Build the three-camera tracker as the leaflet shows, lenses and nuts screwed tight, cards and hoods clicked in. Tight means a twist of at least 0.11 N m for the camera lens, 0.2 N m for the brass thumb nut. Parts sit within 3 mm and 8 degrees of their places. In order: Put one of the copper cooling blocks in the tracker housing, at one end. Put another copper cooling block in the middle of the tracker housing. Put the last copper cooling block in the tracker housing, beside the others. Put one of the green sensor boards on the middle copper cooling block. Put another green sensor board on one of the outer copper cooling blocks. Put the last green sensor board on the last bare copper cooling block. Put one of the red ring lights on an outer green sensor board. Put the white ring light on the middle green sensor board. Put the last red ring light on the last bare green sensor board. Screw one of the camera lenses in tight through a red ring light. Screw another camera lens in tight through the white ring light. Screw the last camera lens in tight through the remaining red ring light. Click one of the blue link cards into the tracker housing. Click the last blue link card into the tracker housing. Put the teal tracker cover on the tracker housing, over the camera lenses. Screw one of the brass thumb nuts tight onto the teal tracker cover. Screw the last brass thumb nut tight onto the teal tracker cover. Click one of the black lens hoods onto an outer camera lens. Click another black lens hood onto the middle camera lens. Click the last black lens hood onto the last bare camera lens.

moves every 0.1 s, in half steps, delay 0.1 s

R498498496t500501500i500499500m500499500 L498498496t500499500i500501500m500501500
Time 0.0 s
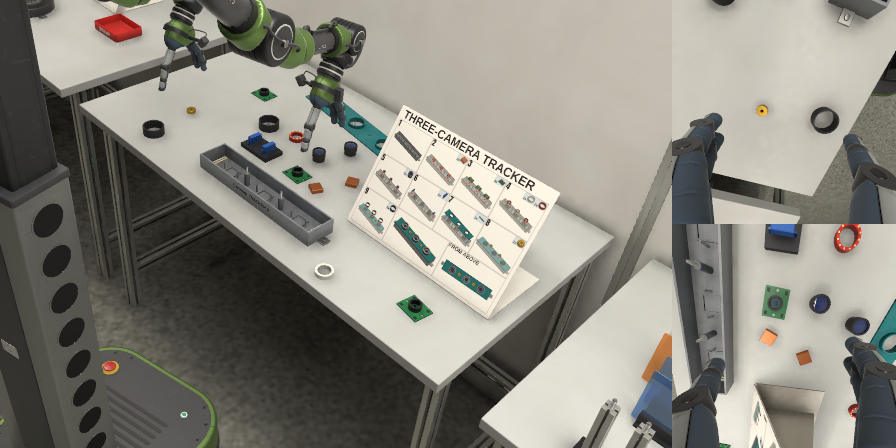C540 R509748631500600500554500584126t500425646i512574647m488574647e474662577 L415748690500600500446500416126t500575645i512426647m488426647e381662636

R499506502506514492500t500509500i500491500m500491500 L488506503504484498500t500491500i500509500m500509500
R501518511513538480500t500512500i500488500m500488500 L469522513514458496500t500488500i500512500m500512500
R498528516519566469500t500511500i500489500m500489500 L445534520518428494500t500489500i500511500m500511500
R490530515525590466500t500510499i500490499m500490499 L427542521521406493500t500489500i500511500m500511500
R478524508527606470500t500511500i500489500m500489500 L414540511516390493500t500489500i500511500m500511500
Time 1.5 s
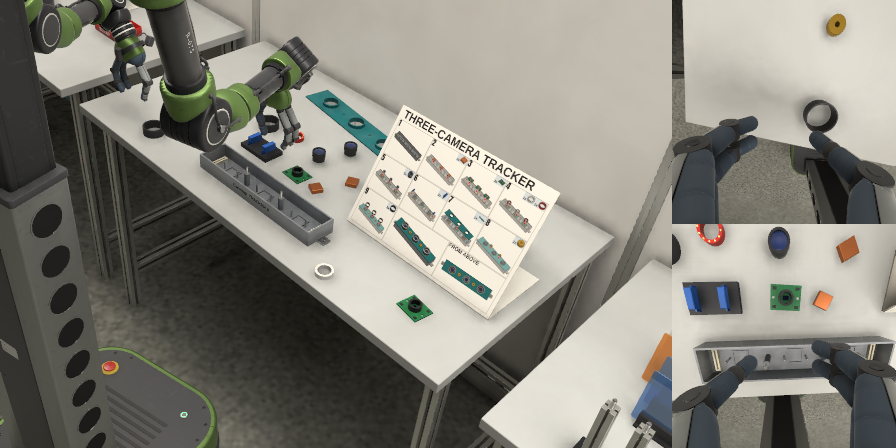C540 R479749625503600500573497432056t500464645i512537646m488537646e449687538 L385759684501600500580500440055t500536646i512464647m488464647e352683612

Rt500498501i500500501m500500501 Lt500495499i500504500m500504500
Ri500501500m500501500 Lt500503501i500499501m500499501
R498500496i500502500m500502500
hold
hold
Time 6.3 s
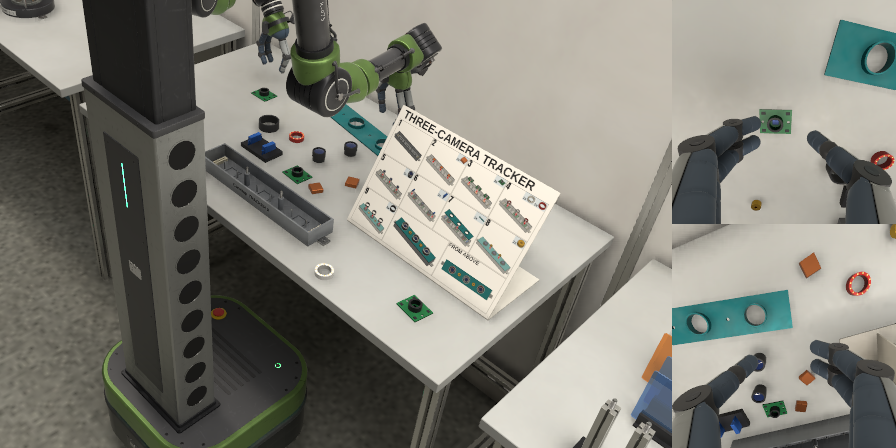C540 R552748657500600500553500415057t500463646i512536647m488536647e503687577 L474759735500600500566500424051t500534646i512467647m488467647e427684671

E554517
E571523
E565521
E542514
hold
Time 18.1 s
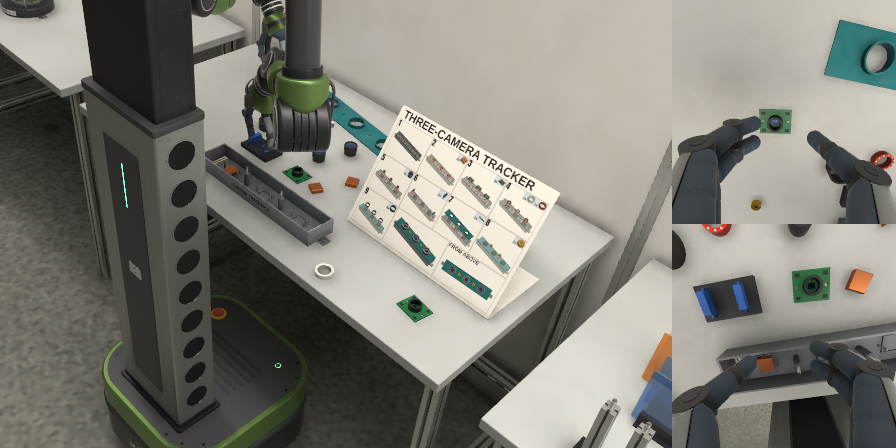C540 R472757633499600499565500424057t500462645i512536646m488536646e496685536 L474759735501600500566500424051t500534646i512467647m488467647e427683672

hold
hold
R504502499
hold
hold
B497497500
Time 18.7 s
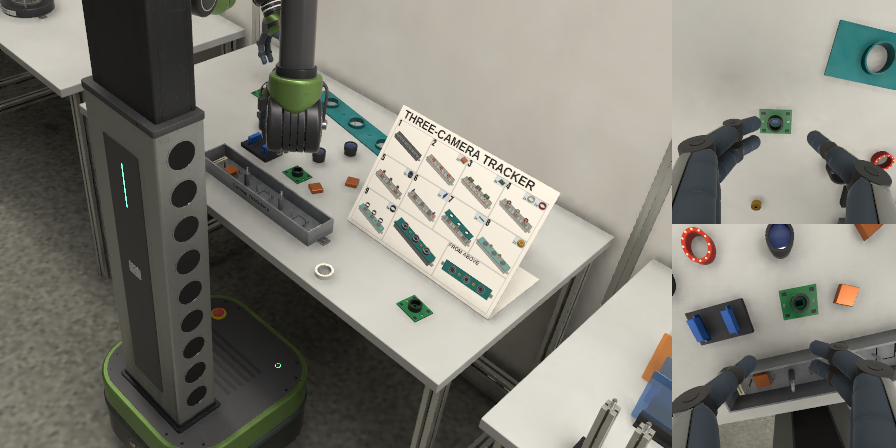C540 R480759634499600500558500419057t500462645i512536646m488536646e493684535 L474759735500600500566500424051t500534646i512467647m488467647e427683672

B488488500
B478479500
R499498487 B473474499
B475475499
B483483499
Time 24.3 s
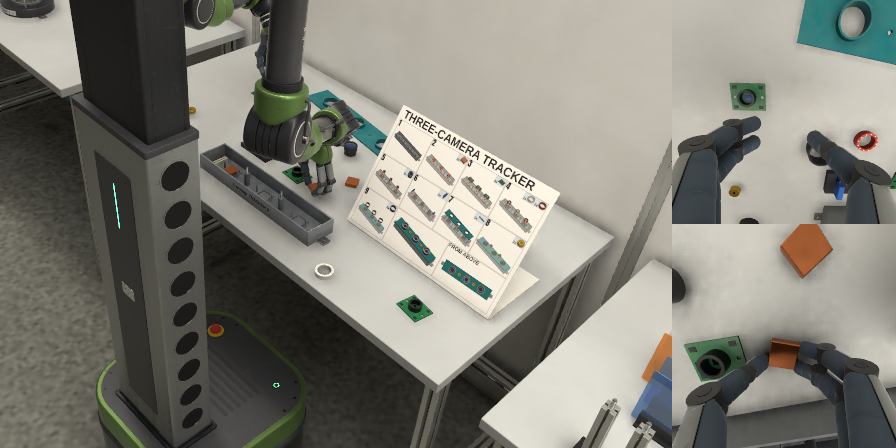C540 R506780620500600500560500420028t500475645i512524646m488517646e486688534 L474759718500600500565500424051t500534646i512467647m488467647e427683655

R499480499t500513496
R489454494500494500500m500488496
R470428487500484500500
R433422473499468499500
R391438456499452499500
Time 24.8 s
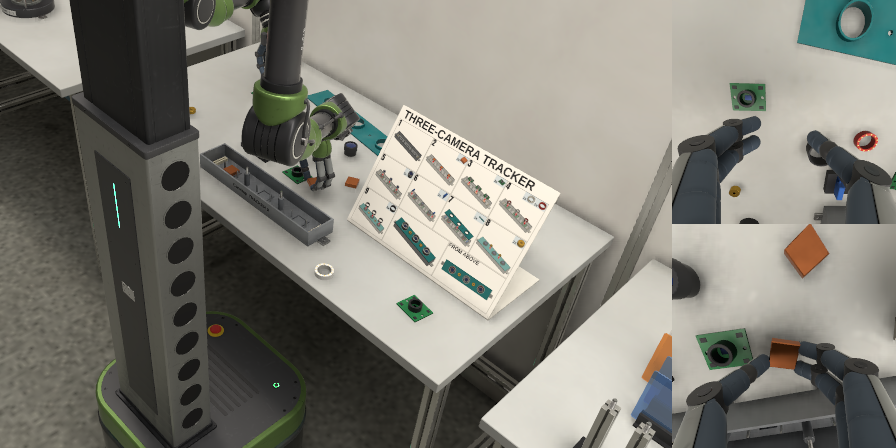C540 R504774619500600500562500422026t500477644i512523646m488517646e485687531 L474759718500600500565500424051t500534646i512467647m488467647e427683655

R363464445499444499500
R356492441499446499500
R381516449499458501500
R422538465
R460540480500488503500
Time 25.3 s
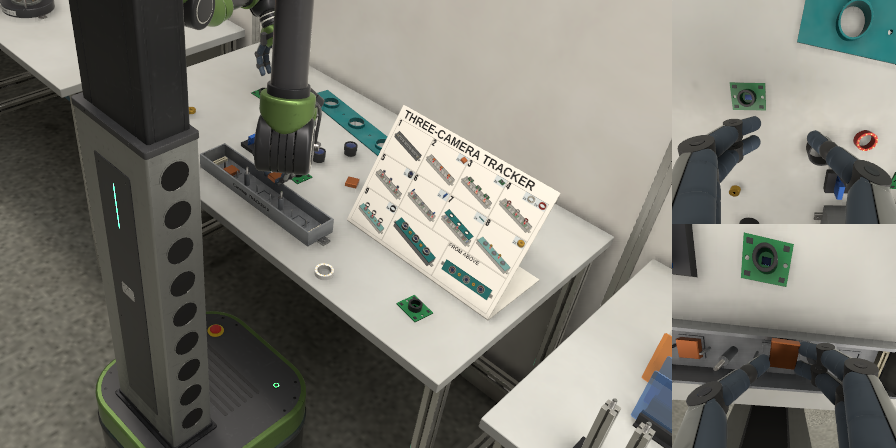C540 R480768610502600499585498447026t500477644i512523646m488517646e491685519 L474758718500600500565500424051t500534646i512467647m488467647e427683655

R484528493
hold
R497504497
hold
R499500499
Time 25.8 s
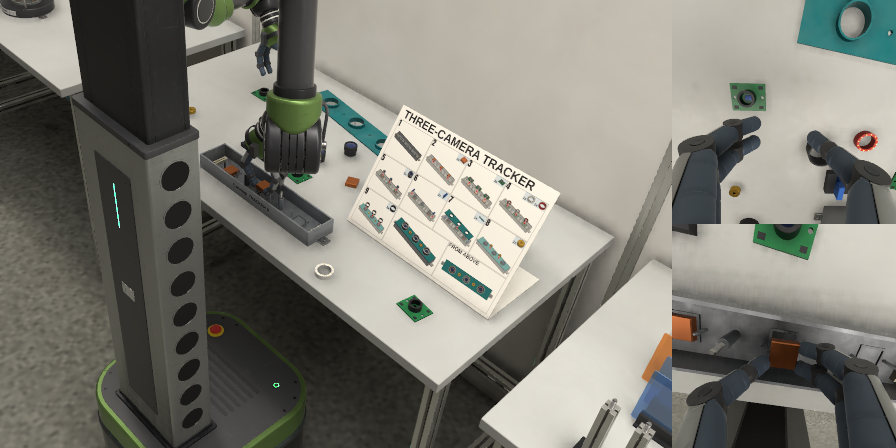C540 R475773608501600499587499452026t500477644i512523646m488517646e493685519 L474759718500600500565500424051t500534646i512467647m488467647e427683655

R499500499500502500500
R499500501500504500500
R499502501500508500500
R499510501
R500518500
R499524499
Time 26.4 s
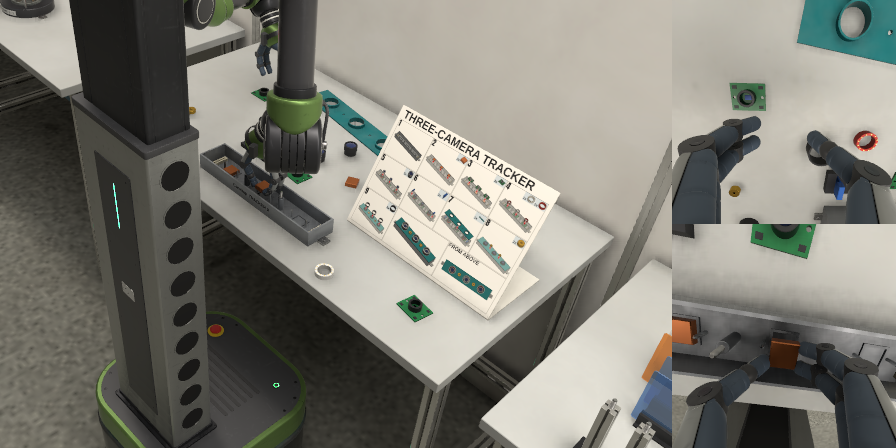C540 R475773608501600499586499449026t500477644i512523646m488517646e493685520 L474759718500600500565500424051t500534646i512467647m488467647e427683655

R499526499
R500522497
R501516496
R501508499
R500504503
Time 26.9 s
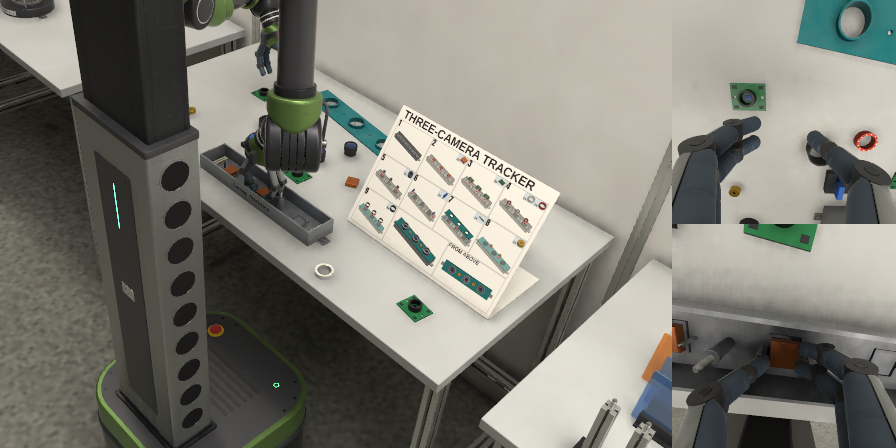C540 R475778608501600499586499448026t500477644i512523646m488517646e493685521 L474759718500600500565500424051t500534646i512467647m488467647e427683655

R497502500
R494500497
R496502499
R499502499
hold
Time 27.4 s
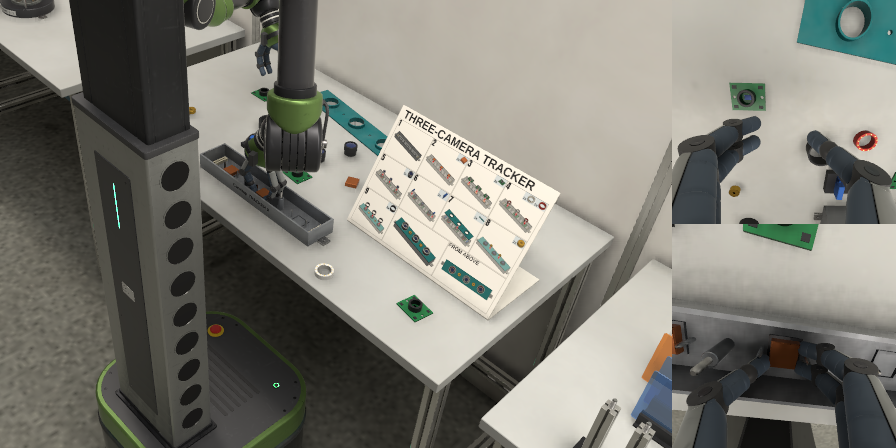C540 R475779608501600499586499448026t500477645i512523646m488517646e493686522 L474759718500600500565500424051t500534646i512467647m488467647e427683655

hold
R499504499t500509498i500492498m500491497
Rt500503499i500497499m500497499
R499502499t500499500i500501500m500501500
R499498499t500498500i500502500m500502500
R500488497t500497500i500504500m500504500
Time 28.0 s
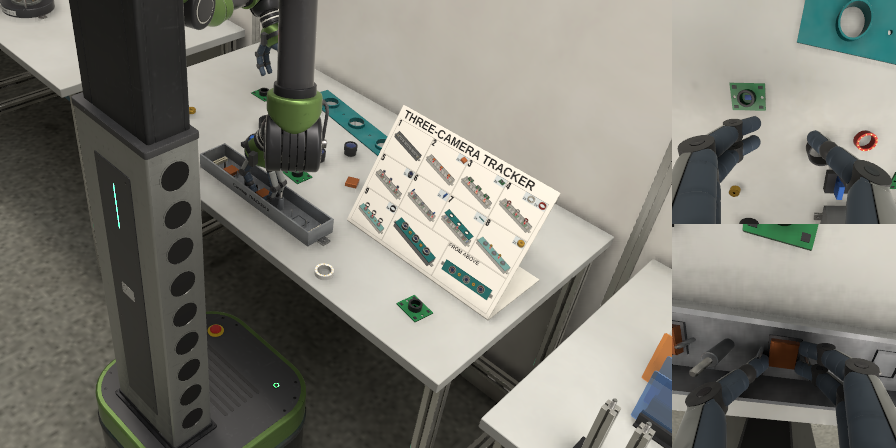C540 R475779608501600499586498448029t500475645i512524646m488518646e493686522 L474759718500600500565500424051t500534646i512467647m488467647e427683655

R500474497t500496500i500504500m500504500
R503444497500504500500t500488500i500512500m500516500
R508418497500510500500t500490500i500510500m500516500
R537398497500526500500
R572398496500542500500
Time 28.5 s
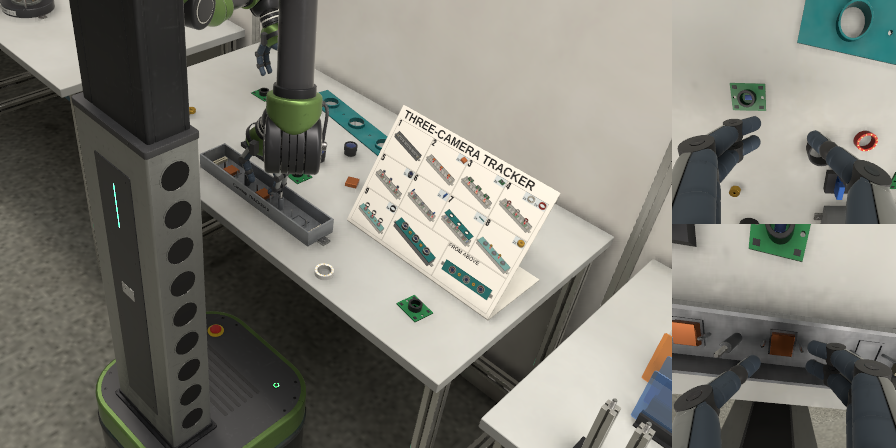C540 R476769608501600499584499446053t500464645i512535646m488533646e493685519 L474759718500600500565500424051t500534646i512467647m488467647e427683655

R610424497500556500500m500502500
R636454500500564500500
R647480514500570500500
R649492532501574499500
R643500558500574497500
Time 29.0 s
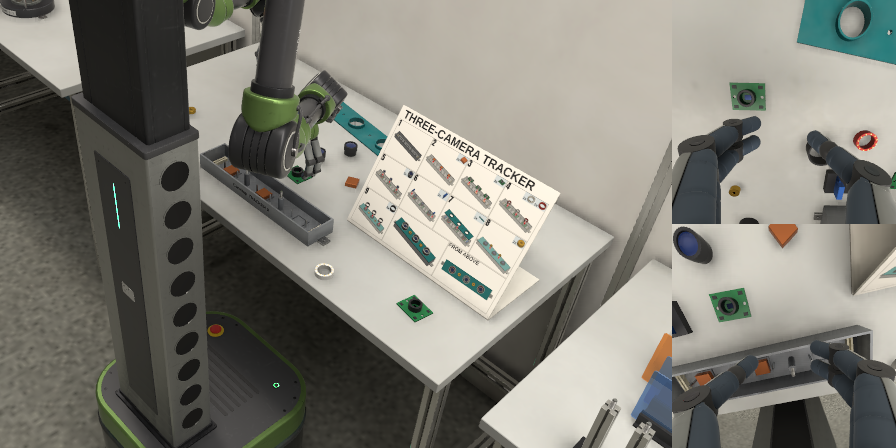C540 R499757609499600499555500416056t500463645i512536646m488536646e481683515 L474758718501600500565500424051t500534646i512467647m488467647e427683655

R635504578500572497500
R620520589500568497500
R602538587501560499500
R572556566501548499500
R544562541501534499500
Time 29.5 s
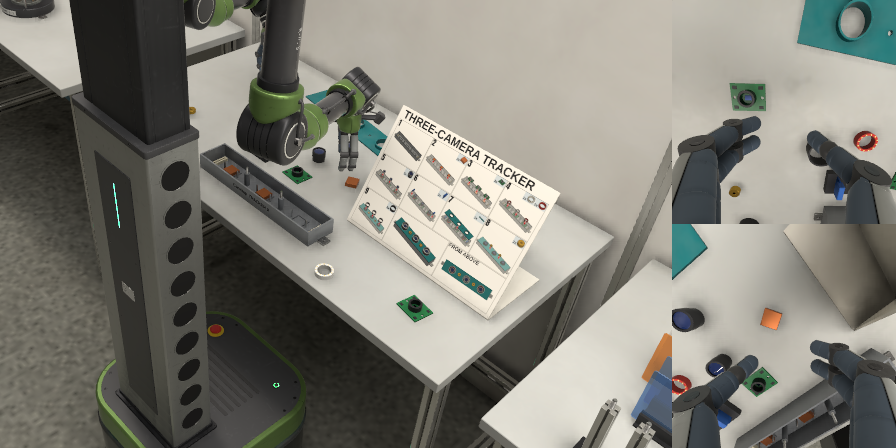C540 R524761625499600500510500400056t500463645i512536646m488536646e483688533 L474759718500600500565500424051t500534646i512467647m488467647e427683655

R520548520
R507526507
hold
R500502500501502499500
hold
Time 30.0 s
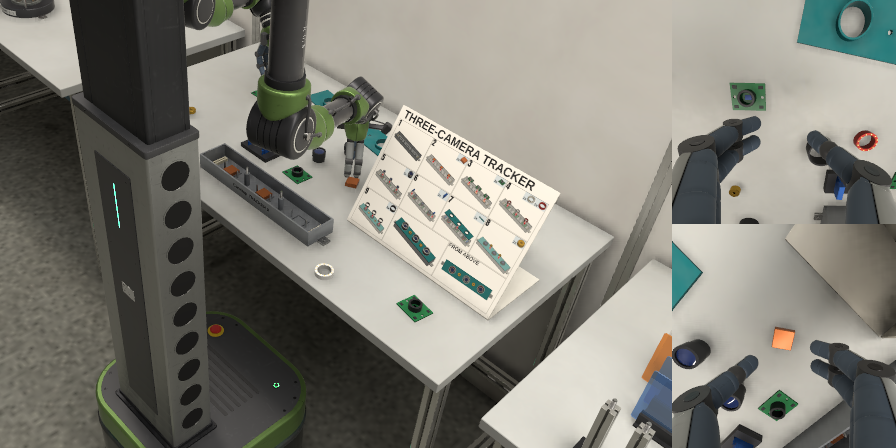C540 R528768629500600500499500400056t500463645i512536646m488537646e487689539 L474759718501600500565500424051t500534646i512467647m488467647e427684654

hold
hold
Rm500495500
hold
hold
hold
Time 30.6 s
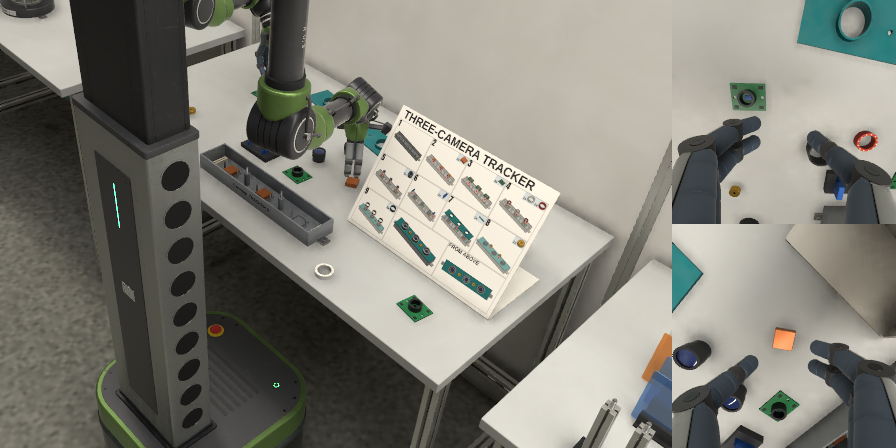C540 R528769629500600500498500400054t500463645i512536646m488532646e487689539 L474759718500600500565500424051t500534646i512467647m488467647e427683655

hold
Rm500499500
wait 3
R500520497t500505500i500495500m500495500
R500540497
R501554499m500495500
R501554499t500504500i500496500m500495500
R501546499t500504500i500496500m500496500
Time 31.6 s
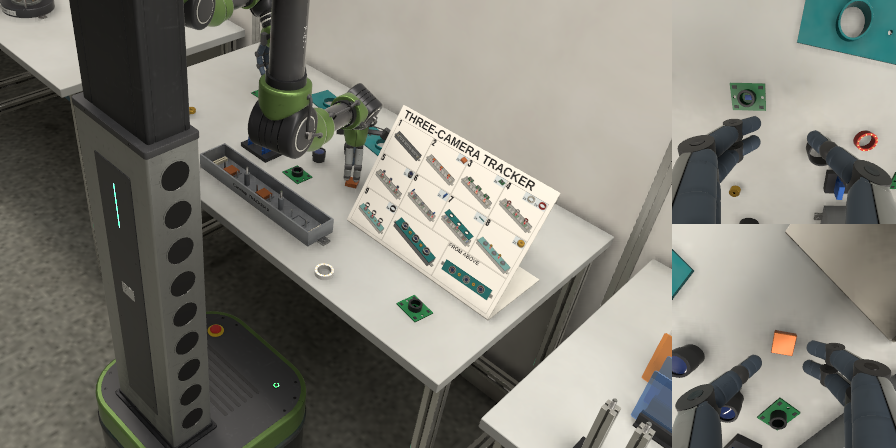C540 R529774629500600500498500400045t500467645i512532646m488527646e488689541 L474759718500600500565500424051t500534646i512467647m488467647e427683655

R499534499t500504500i500495500m500496500
R499520499t500504500i500496500m500496500
Rt500504500i500496500m500496500
Rt500504500i500496500m500496500
Rt500504500i500496500m500496500
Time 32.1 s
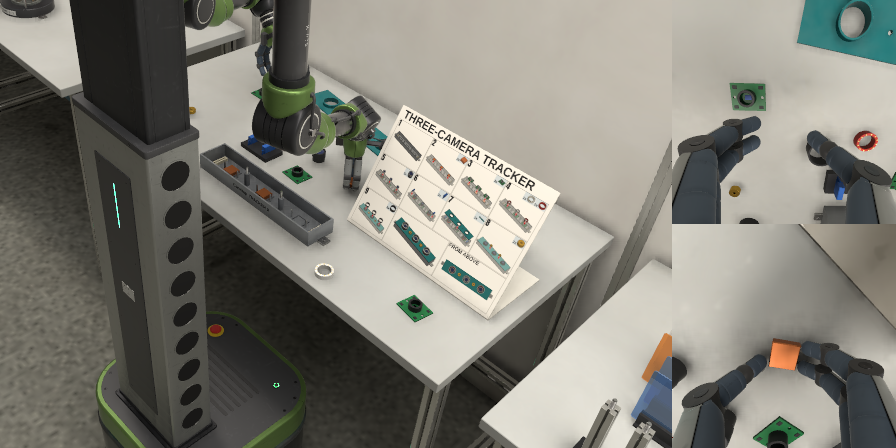C540 R529780629500600500498500400034t500473645i512527646m488521646e489689543 L474759718500600500565500424051t500534646i512467647m488467647e427683654

Rt500504500i500496500m500496500
Rt500499500i500501500m500496500
Rt500502500i500498500m500498500
Rt500507498i500494499m500494498
Rt500513496i500490498m500491497
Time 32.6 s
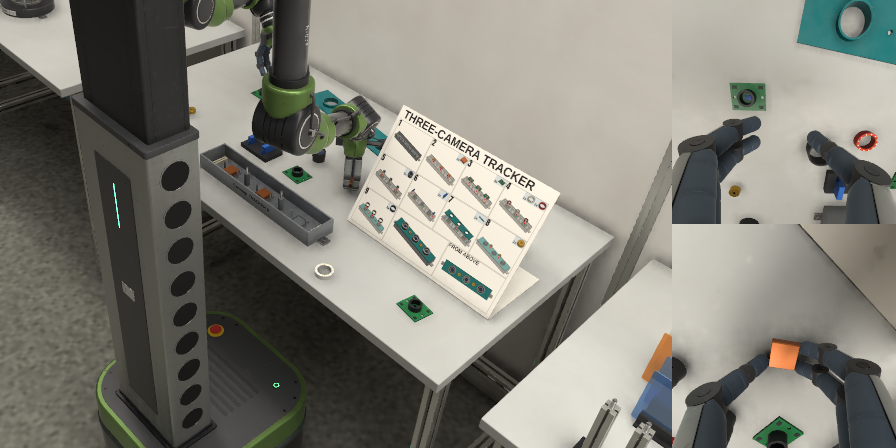C540 R529780629500600500498500400030t500475645i512525646m488519647e489689543 L474759718500600500565500424051t500534646i512467647m488467647e427683655

Rt500513495i500490497m500490496
Rt500513496i500489497m500489496
hold
R499492499
R500482497
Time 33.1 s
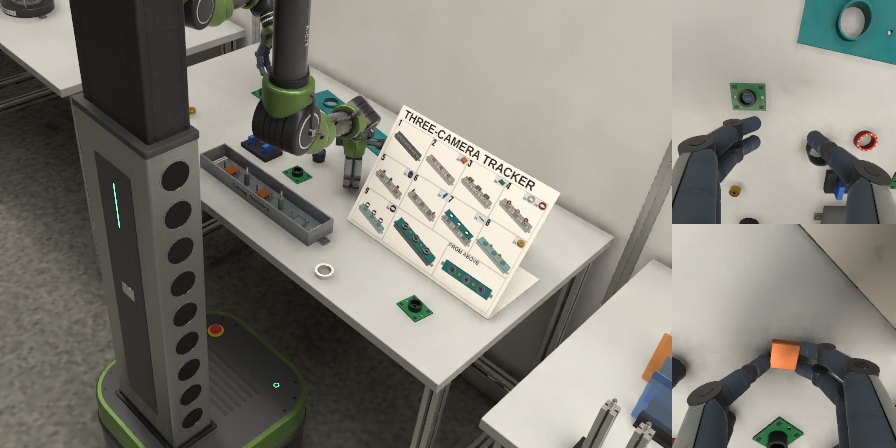C540 R529780629500600500498500400026t500478644i512524646m488518646e489689543 L474759718500600500565500424051t500534646i512467647m488467647e427683655

R494462492500492500500
R486442480500482500500
R465432453499462499500
R442434420499440499500
R422450394499422499500
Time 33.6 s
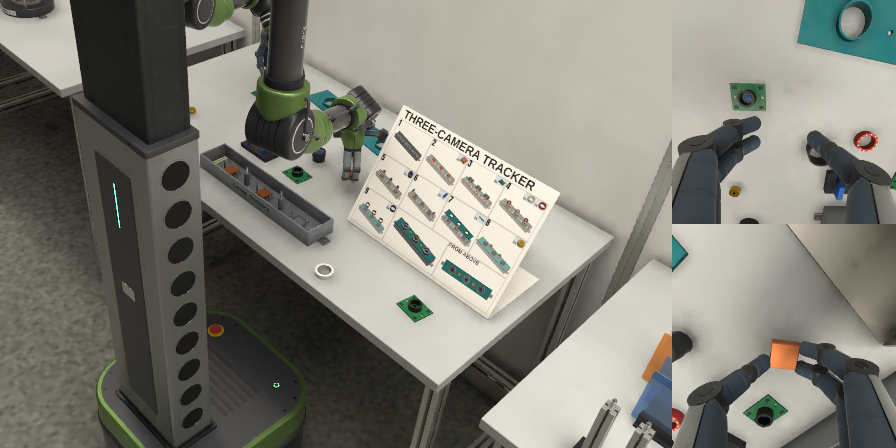C540 R525771625500600500511500401026t500478644i512524646m488518646e486688538 L474759718500600500565500424051t500534646i512467647m488467647e427683654

R411468380500410500500
R406484373499404501500
R404496370499404501500
R406506376499412501500
R413516386499428501500
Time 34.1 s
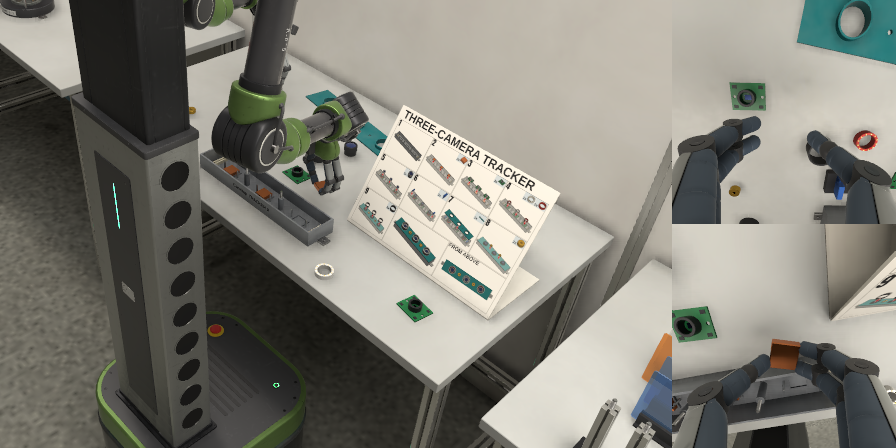C540 R509766603502600499563498422026t500478644i512524646m488518646e474684521 L474758718501600500565500424051t500534646i512467647m488467647e427683655

R432526410499448501500
R457538444
R480538472
hold
hold
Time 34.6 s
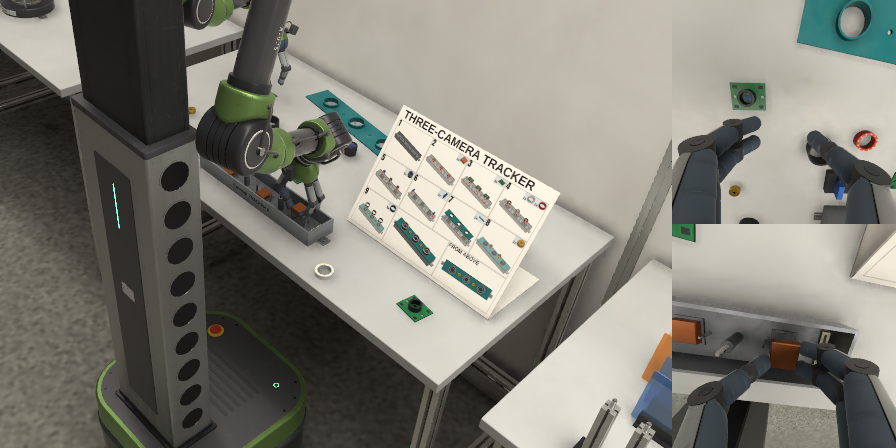C540 R497772586502600499586498449026t500478644i512524646m488518646e469679512 L474758718501600500565500424051t500534646i512467647m488467647e427683655

R499502499
hold
hold
R499510499500502500500
R499518499501504501500
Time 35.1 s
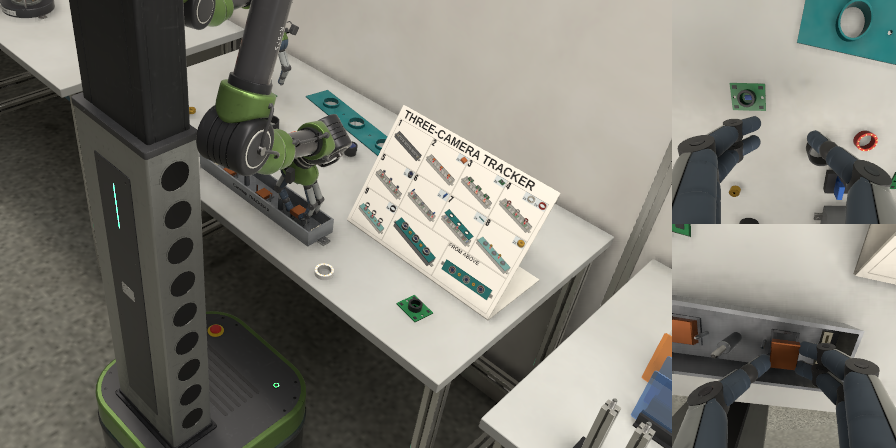C540 R497773586501600499586498449026t500478644i512524646m488518646e469679512 L474759718500600500565500424051t500534646i512467647m488467647e427683655

R500526500
R500526500
R500522497500502500500
R500514497
R500508500
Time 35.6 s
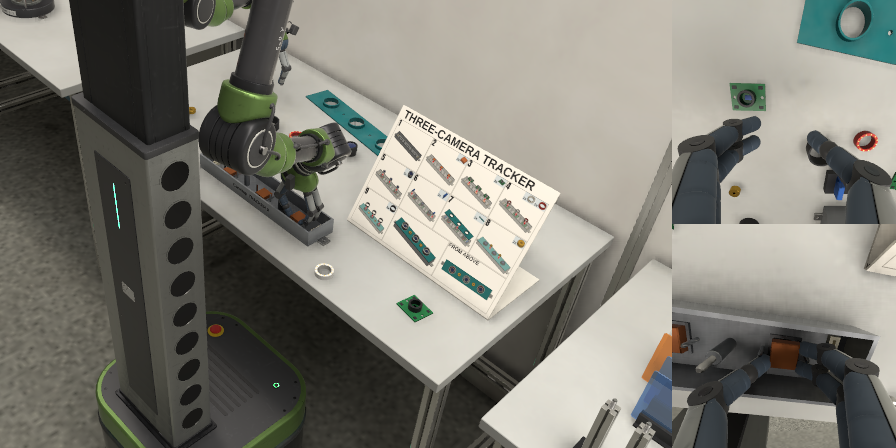C540 R497778586501600499585499447026t500478644i512524646m488518646e470680514 L474759718500600500565500424051t500534646i512467647m488467647e427683655

R497504503
R496502501
R494502497
R497500497
hold
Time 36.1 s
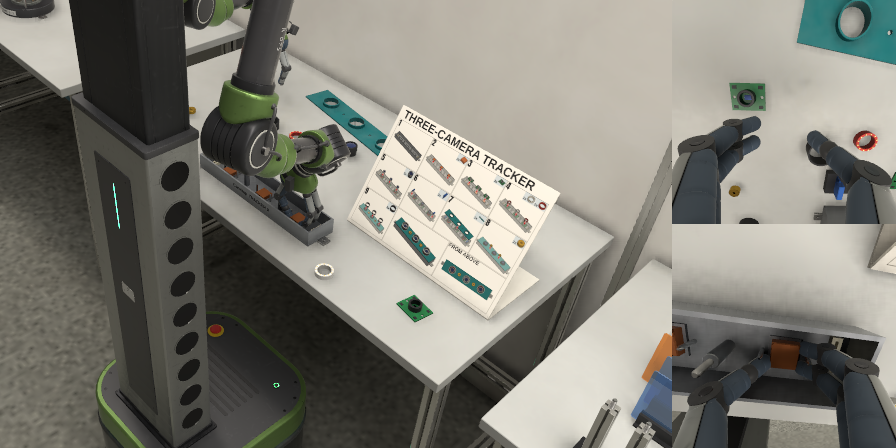C540 R497779586501600499585499447026t500478644i512524646m488518646e470680514 L474759718500600500565500424051t500534646i512467647m488467647e427683655

R500502497
hold
hold
R499500499
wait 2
R499502499t500506499i500495499m500494499
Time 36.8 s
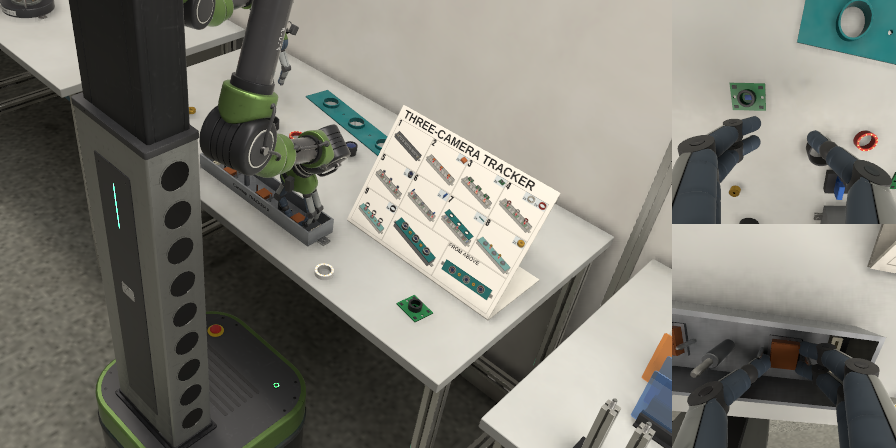C540 R497779586501600499585499447026t500478644i512524646m488518646e470680514 L474759718500600500565500424051t500534646i512467647m488467647e427683655

Rt500501500i500499500m500499500
Rt500499500i500502500m500502500
R499498499t500498500i500503500m500503500
R499488499t500497500i500504500m500504500
R499474499t500491500i500508500m500511500
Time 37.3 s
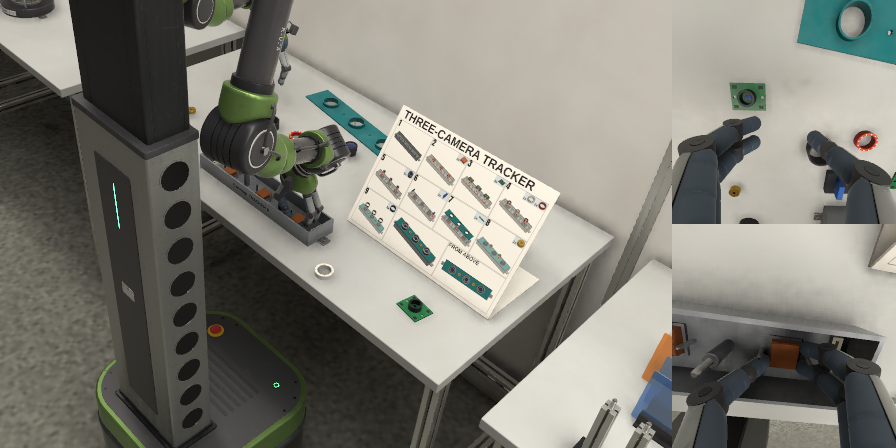C540 R496779586501600499585499447030t500476645i512526646m488520646e470680514 L474759718500600500565500424051t500534646i512467647m488467647e427683655

R500444500t500490500m500512500
R497420506
R487408535500502500500t500497500i500502500
R478414568
R475440605501504501500
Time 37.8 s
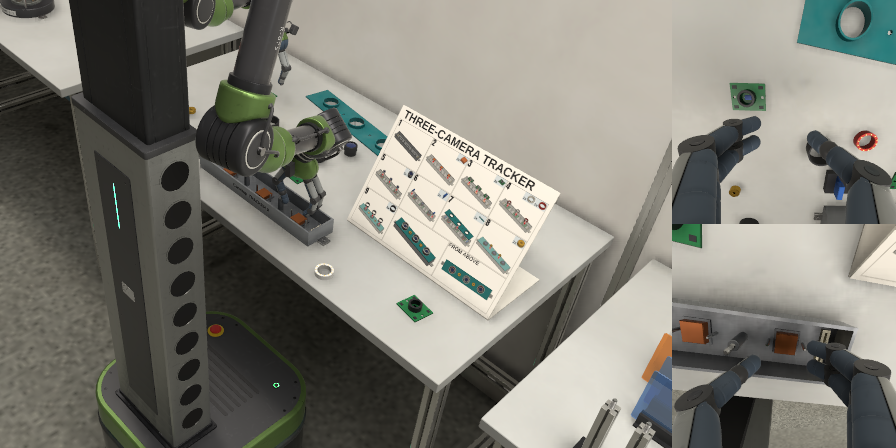C540 R496768588501600499585499447050t500466645i512533646m488532646e469679510 L474758718501600500565500424051t500534646i512467647m488467647e427683655

R480468630501504501500
R490488646501506501500
R499498651501506501500
R505506648
R506516639501504501500
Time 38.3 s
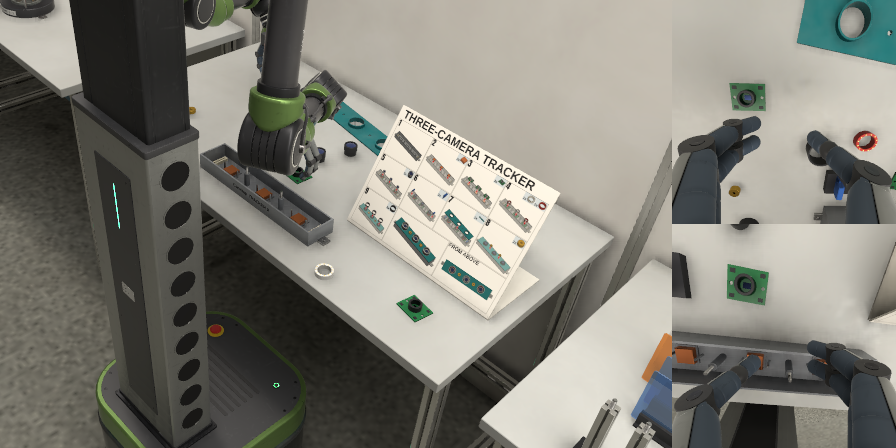C540 R493761610501600499583499445050t500466645i512533646m488533646e485686523 L474759718500600500565500424051t500534646i512467647m488467647e427683655

R506530607
R506538574
R503532537501502501500
L500498497
hold
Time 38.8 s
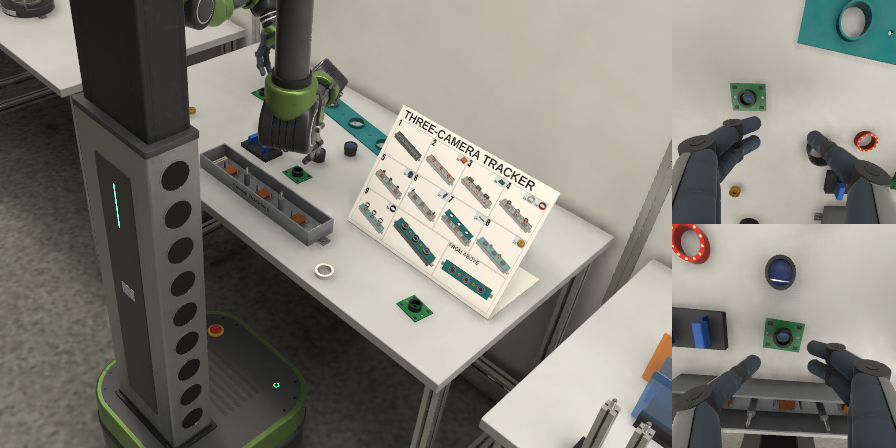C540 R494766635500600499582500443050t500466645i512533646m488533646e491689543 L474759718500600500565500424051t500534646i512467647m488467647e427683654

hold
hold
R501520499t500504500i500496500m500496500
R503542500i500495500m500495500
R503556500501500499500t500504500
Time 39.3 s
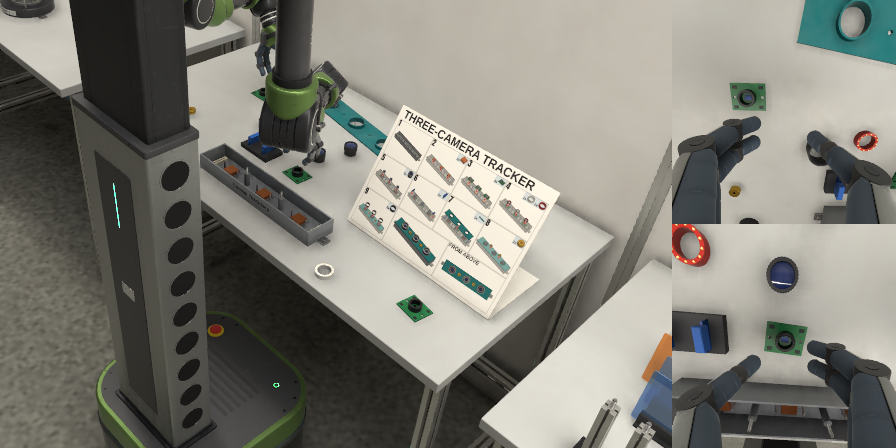C540 R494768635500600500582500442049t500466645i512533646m488533646e491689544 L474759718501600500565500424051t500534646i512467647m488467647e427683655

R503556500t500504500i500495500m500495500
R501546499t500504500i500495500m500495500
R500532500t500504500i500495500m500495500
Rt500504500i500495500m500495500
Rt500504500i500495500m500496500
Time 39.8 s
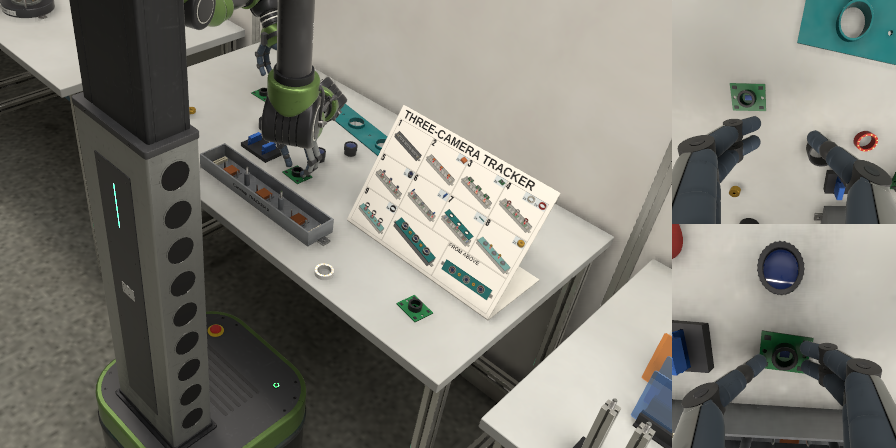C540 R495778636500600500582500442035t500473645i512525646m488525646e492689548 L474759718500600500565500424051t500534646i512467647m488467647e427683655

Rt500504500i500495500m500496500
R500500497t500504500i500495500m500496500
Rt500504500i500495500m500496500
Rt500504500i500495500m500495500
Rt500499500i500498500m500501500
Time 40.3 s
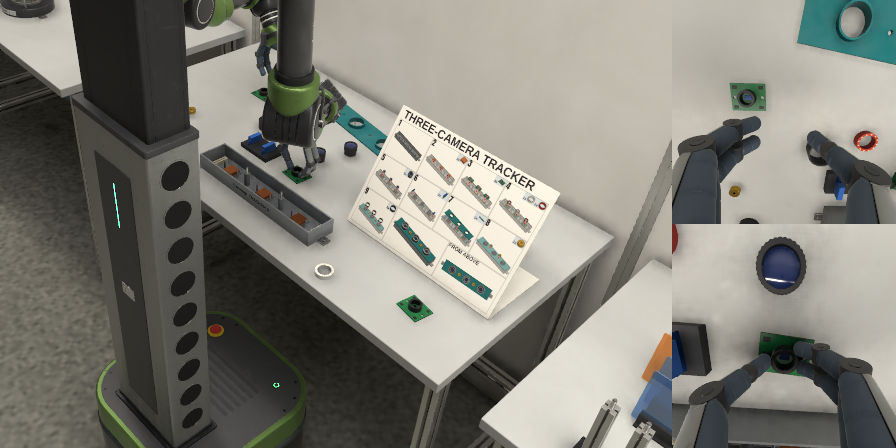C540 R495779636500600500582500442024t500478645i512518647m488520647e492689548 L474759718501600500565500424051t500534646i512467647m488467647e427683655

Rt500503499i500498499m500497499
Rt500508497i500495498m500494498
Rt500510497i500494498m500493498
R499492499t500507498i500496498m500495498
R499478499i500495498m500494498
R493456490
R483432475500498500500t500507498
R460426446500494500500
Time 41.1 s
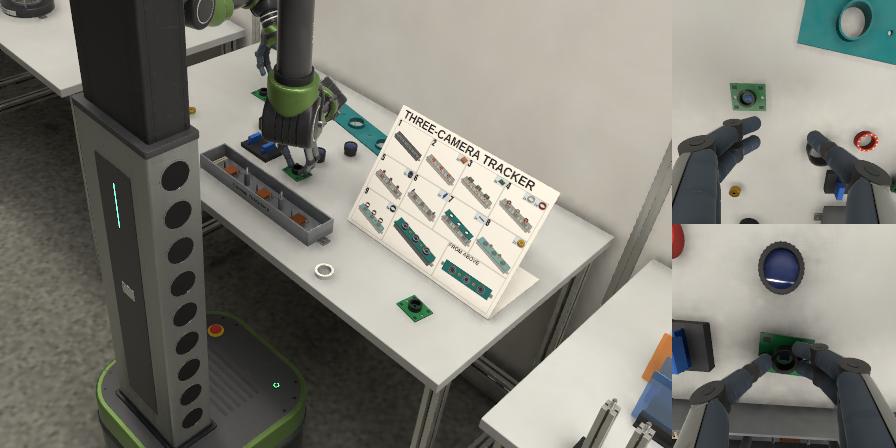C540 R495777636500600500582500442022t500479645i512517646m488519646e491689547 L474759718500600500565500424051t500534646i512467647m488467647e427683655

R435438410500492500500i500494498m500493498
R416464386499490499500t500509498i500493498m500492498
R411488377499490499500t500510497m500491497
R426512396499492499500
R450530428t500509497
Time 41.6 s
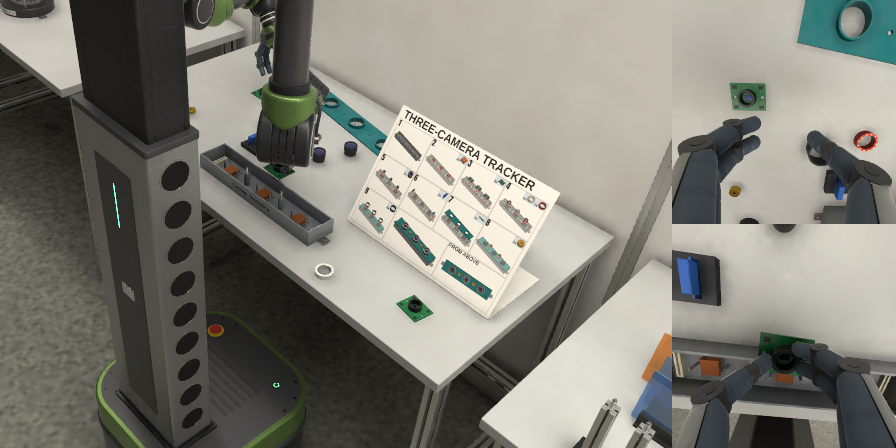C540 R482766619501600500585499447021t500480645i512517646m488519646e490687526 L474759718501600500565500424051t500534646i512467647m488467647e427683655

R473534462
R489524483
hold
hold
hold
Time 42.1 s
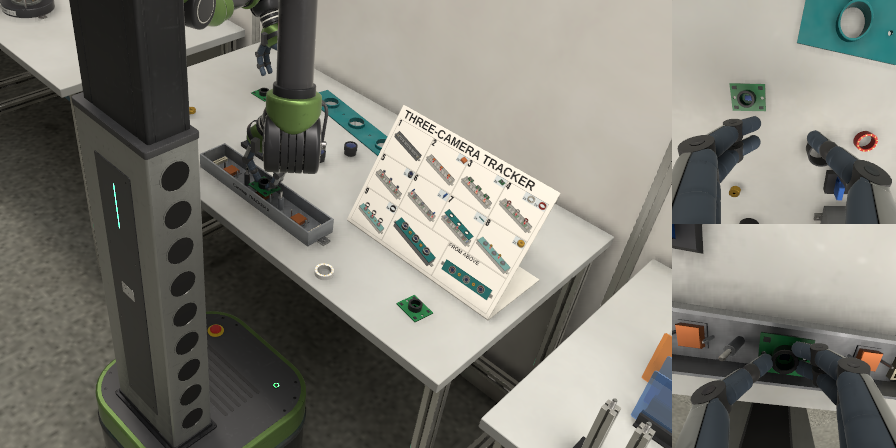C540 R476771610502600500586498448021t500480645i512517646m488519646e492685520 L474759718500600500565500424051t500534646i512467647m488467647e427683655

hold
R499502499501498501500
R497508500
R497512500
R499514499500498500500
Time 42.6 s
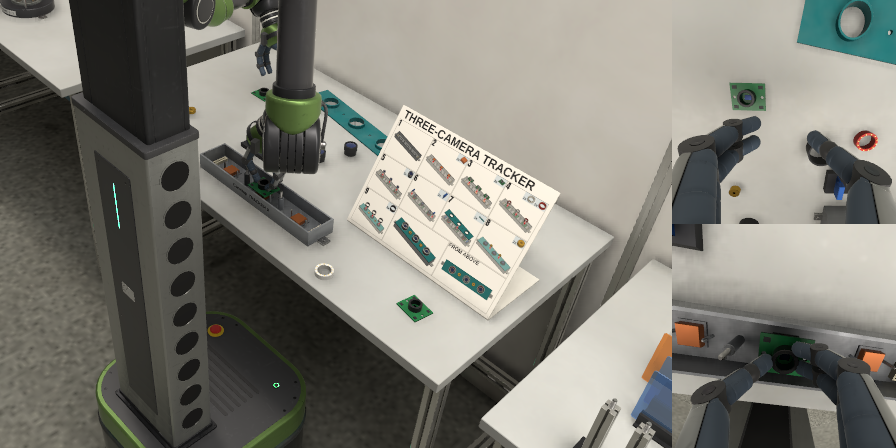C540 R476771610501600500586499449021t500480645i512517646m488519646e492685520 L474759718500600500565500424051t500534646i512467647m488467647e427683655

R499512499
R499512499
hold
hold
hold
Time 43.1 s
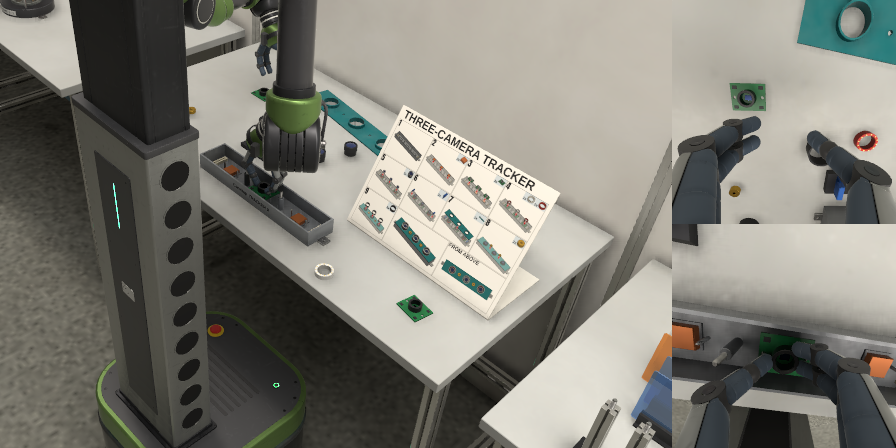C540 R475774610501600500586499450021t500480645i512517646m488519646e492685521 L474759718500600500565500424051t500534646i512467647m488467647e427683655

R499502499t500506498i500494498m500493498 L496498507500526500500
R499504499t500502499i500498499m500498499 L492498514500552500500
R499502499t500499500i500501500m500501500 L490498521504580499500
R499498499t500497500i500502500m500502500 L489498523511596497500
R499488499t500496501i500503500m500502500 L486498520525602494500
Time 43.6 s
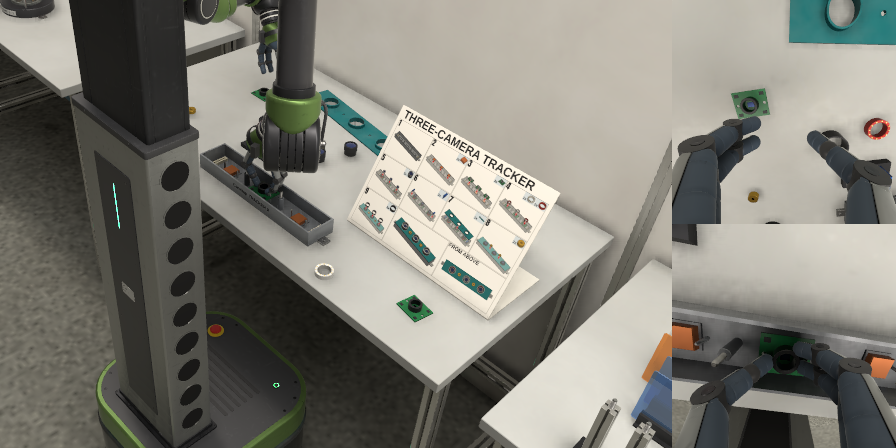C540 R475774610501600500586499450022t500480644i512519646m488521647e492685521 L473759720501600501546500411051t500534646i512467647m488467647e429681659

R501472499t500494501i500504500m500503500 L486498517535604493500
R508444494500494500500t500485501i500514500m500512500 L486498514537606497500
R524420490500486500500t500489501i500512500m500511500 L487498513533608504500
R559414480500470500500 L490496516523610514500
R600424470500452500500 L492498517510610521500
